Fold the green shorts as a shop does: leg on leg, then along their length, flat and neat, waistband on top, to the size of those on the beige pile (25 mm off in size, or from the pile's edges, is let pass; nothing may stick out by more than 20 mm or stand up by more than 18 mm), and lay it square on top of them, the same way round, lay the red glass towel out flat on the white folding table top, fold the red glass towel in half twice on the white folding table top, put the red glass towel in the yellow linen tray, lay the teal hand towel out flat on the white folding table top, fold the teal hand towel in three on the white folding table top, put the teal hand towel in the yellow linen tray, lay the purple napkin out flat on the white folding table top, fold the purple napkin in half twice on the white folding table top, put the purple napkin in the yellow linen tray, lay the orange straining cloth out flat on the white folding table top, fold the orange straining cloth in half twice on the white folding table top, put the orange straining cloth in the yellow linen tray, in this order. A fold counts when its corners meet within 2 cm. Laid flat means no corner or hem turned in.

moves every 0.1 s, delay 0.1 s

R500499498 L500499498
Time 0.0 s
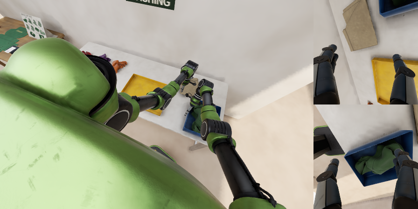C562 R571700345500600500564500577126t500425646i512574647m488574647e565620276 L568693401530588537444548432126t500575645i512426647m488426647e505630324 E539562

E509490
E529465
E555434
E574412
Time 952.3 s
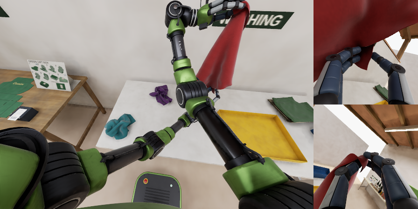C553 R571520376576459450436442451000t500496646i512503647m488504647e533581324 L591626377547453575562456435022t500520646i512481647m488480646e493634291 E508552

Lt500495500i500505500m500504500
Lt500495500i500506500m500504500
Lt500495500i500505500m500504500
Lt500495500i500506500m500504500
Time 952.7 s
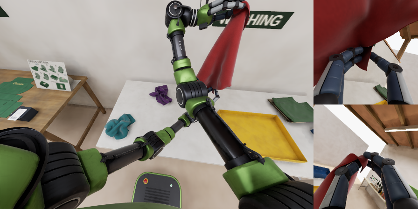C553 R571520376576459450436442451000t500496646i512503647m488504647e533581324 L591626377547454575562456435012t500514646i512487647m488485646e493634291 E508552

Lt500494500i500506500m500505500
Lt500494500i500506500m500505500
Lt500494500i500506500m500505500
Lt500494500i500506500m500505500
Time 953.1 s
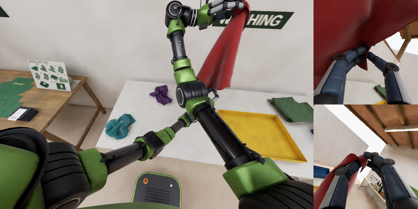C553 R571520376576459450436442451000t500496646i512503647m488504647e533581324 L591626377547454575562456435000t500508646i512493647m488489646e493634291 E508552

Lt500494499i500506499m500505500
Lt500495499m500505500
Lt500497498m500507499
Lm500508499
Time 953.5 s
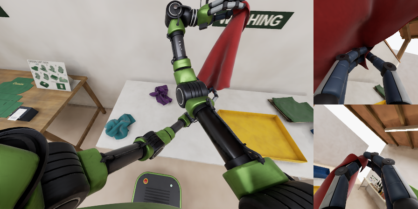C553 R571520376576459450436442451000t500496646i512503647m488504647e533581324 L591626377547453575562456435000t500506647i512495648m488492648e493634291 E508552

Lt500494497i500506497m500505498
Lt500488495i500509496m500507496
Lt500483492i500512494m500510494
Lt500483492i500513494m500512494
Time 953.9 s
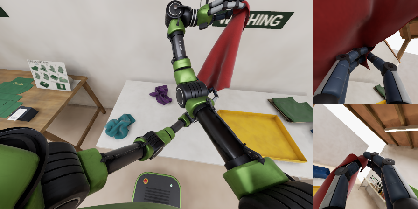C553 R571520376576459450436442451000t500496646i512503647m488504647e533581324 L591626377547454575562456435000t500506647i512496648m488494648e493634291 E508552

hold
hold
hold
hold
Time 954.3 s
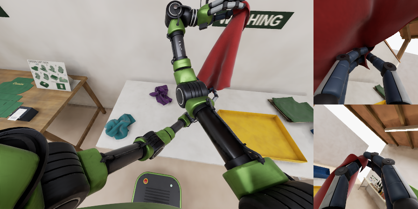C553 R571520376576459450436442451000t500496646i512503647m488504647e533581324 L591626377547453575562456434000t500505646i512496647m488494647e493634291 E508552

hold
hold
hold
hold
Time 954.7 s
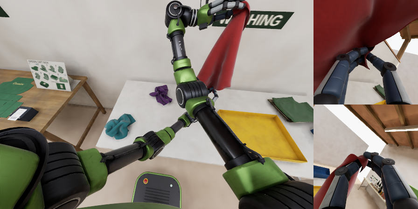C553 R571520376576459450436442451000t500496646i512503647m488504647e533581324 L591626377547453575562456434000t500505646i512496647m488494647e493634291 E508552

hold
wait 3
L500499496500500501500
R499500499 L500499493500500504500
R499500500 L500499489499500507500
